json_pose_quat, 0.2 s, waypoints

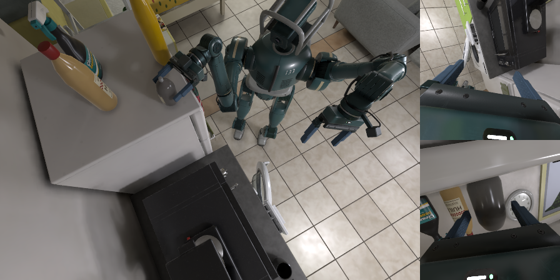R 495 -348 657, 88 -46 -9, 47 89 0, 90. L 503 172 568, 46 -17 -87, 26 -91 32, 110. Camera 785 -69 1215, -27 -16 -95, -29 95 -7
{"right": {"position": [0.495, -0.348, 0.657], "rotation": [0.655, 0.177, 0.716, -0.162], "gripper": 0.090}, "left": {"position": [0.503, 0.172, 0.568], "rotation": [0.129, 0.952, 0.169, 0.220], "gripper": 0.110}}

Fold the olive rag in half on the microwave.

{"right": {"gripper": 0.096}}
